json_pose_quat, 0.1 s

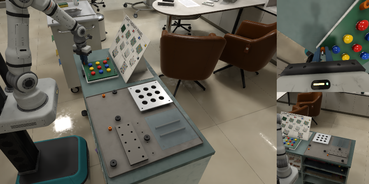R 363 259 44, 0 0 -100, 80 -60 0, 15. Base. Camera 452 -918 781, 18 73 -66, 97 -22 1
{"arm": {"position": [0.363, 0.259, 0.044], "rotation": [0.001, -0.895, -0.446, -0.002], "gripper": 0.015}, "base": [0.000, 0.000, 0.000]}

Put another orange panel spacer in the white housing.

{"arm": {"position": [0.363, 0.259, 0.042], "gripper": 0.034}}
